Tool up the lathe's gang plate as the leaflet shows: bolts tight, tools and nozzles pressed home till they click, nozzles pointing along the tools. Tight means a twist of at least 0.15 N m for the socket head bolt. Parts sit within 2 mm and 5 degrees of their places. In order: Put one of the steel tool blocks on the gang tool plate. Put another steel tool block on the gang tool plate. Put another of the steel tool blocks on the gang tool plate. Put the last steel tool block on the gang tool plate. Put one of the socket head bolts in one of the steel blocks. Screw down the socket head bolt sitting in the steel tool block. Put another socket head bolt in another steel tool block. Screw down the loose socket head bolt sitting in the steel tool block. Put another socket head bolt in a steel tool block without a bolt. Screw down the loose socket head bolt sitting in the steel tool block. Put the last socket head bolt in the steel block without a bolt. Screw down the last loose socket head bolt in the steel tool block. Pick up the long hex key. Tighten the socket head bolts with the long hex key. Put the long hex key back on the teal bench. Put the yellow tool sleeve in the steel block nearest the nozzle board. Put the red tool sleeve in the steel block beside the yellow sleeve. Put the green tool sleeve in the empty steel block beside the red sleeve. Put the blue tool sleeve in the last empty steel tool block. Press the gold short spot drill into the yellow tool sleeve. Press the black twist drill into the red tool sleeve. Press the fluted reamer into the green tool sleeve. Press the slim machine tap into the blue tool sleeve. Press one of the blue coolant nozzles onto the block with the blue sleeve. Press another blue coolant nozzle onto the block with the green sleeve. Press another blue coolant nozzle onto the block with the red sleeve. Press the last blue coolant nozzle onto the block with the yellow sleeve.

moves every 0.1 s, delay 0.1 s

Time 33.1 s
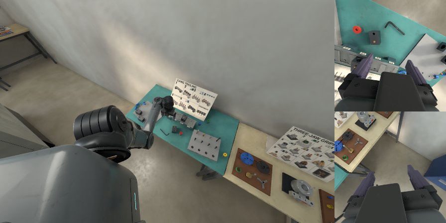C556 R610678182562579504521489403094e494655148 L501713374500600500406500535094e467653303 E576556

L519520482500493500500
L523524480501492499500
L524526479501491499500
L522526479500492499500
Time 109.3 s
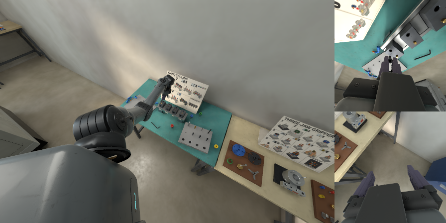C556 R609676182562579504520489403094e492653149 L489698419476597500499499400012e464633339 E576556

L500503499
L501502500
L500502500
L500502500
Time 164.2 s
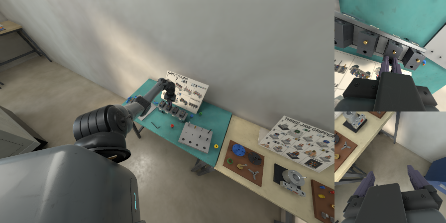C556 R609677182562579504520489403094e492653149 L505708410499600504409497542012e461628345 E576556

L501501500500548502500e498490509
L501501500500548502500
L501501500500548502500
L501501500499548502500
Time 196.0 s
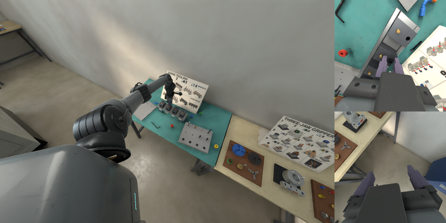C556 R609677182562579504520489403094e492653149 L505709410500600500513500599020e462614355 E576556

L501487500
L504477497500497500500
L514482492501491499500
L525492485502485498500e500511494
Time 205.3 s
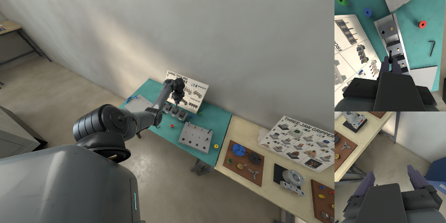C556 R609676182562579504520489403094e492653149 L520693402499600500412499452011e478635332 E576556

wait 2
L500502500
L500504499
L499505499
L500506500
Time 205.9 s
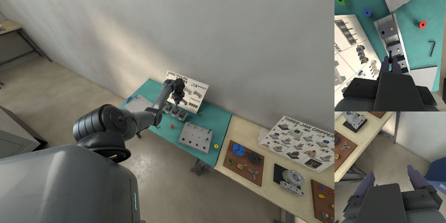C556 R609676182562579504520489403094e492653149 L520694401499600499412499452011e478636332 E576556

L500505500
L500503500
L500502500
L500502501
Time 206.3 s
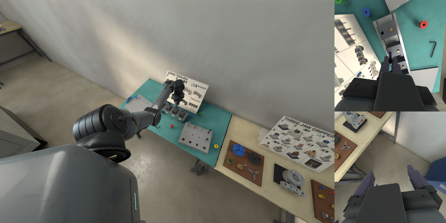C556 R609676182562579504520489403094e492653149 L520696401499600499412499452011e476636332 E576556

L500502501
L500502500
L500502500
L500502500
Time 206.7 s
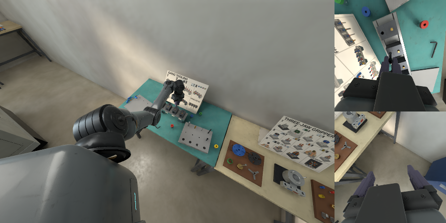C556 R609676182562579504520489403094e492653149 L520697401499600499412499452011e476636333 E576556

L500503500
L500505500
L500506500
L500505500
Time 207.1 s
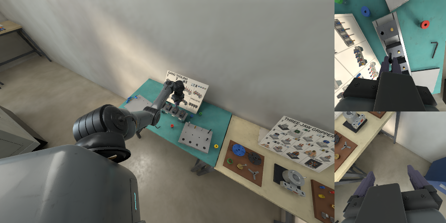C556 R609676182562579504520489403094e492653149 L520699401499600499412499452011e475636333 E576556

L500505499
L500505500
L500506500
L500505500
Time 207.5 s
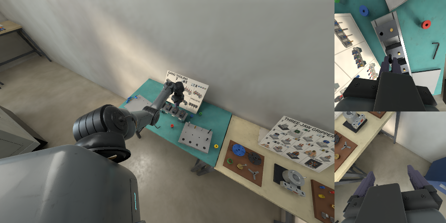C556 R609676182562579504520489403094e492653149 L520701401499600499412499452011e474636334 E576556

L500505500501500500500
L500506500
L500506500
L500505500
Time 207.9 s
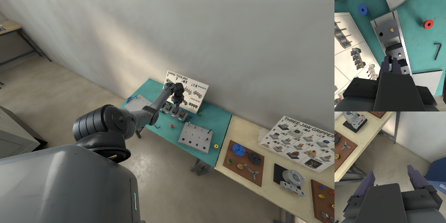C556 R609676182562579504520489403094e492653149 L520704401499600500412500452011e473636334 E576556

L500505500
L500505500
L501506500
L501506500
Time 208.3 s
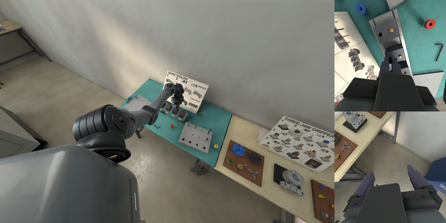C556 R609676182562579504520489403094e492653149 L520706401499600500412499452011e472635335 E576556

L500504500
L500500500
hold
hold
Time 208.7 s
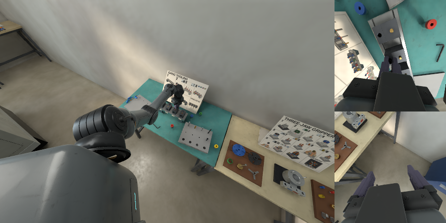C556 R609676182562579504520489403094e492653149 L520707401499600500412499452011e471635335 E576556

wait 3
L501500501
L501501501500504499500
L501501501500522499500
L501501501500542500500
L501501501500550500500
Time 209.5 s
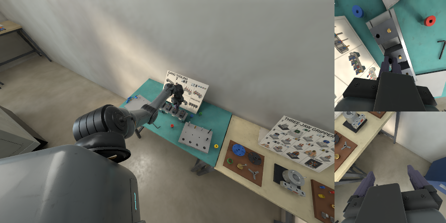C556 R608676182562579504520489403094e492653149 L520707401500600500406500465011e471634336 E576556

L501501501500552500500
L501501501500553500500e498487513
L501501501500552500500
L501501501500552500500
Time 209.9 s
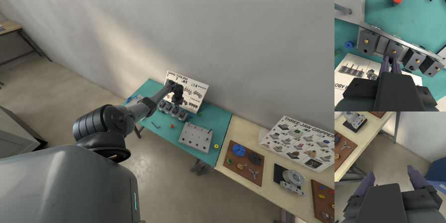C556 R608676182562579504520489403094e492653149 L520707401499600499409500541011e470628344 E576556

L501501501500553500500
L501501500500553500500e499492508
L501501501500552500500
L501501501500550500500
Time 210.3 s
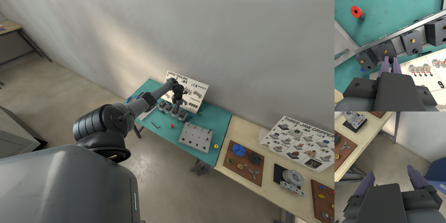C556 R608677182562579504520489403094e492654149 L520708401499600500466500594011e470623348 E576556

L501501501500547500514
L501501501500532500506
hold
L500501501500502500500
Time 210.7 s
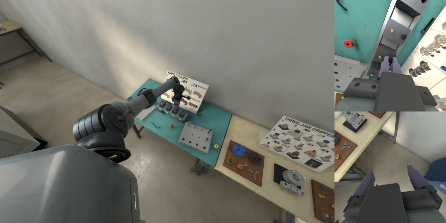C556 R608676182562579504520489403094e492653149 L520707401498600500530500595011e470619351 E576556

L500500500
L500500499500495499500e499496503
L501500500500487499500
L500499501500471499500
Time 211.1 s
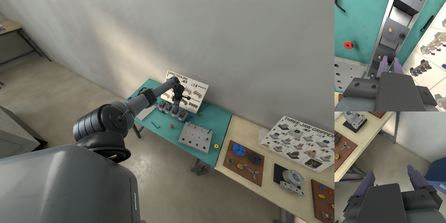C556 R609676182562579504520489403094e492653149 L520708401499600500529500596017e470618352 E576556

L500500499500456500500
L500501499500450500500
L501500500500448500500e500510493
L500500501500447500500
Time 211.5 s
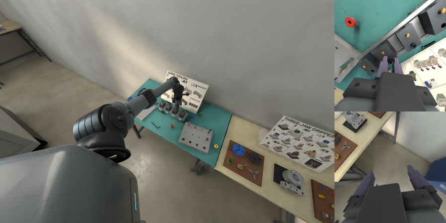C556 R609676182562579504520489403094e492653149 L521708401500600500470500595017e470620350 E576556

L499501500500447500500
L500500500500448500500
L500500500500448500500e500512489
L500500500500448500500
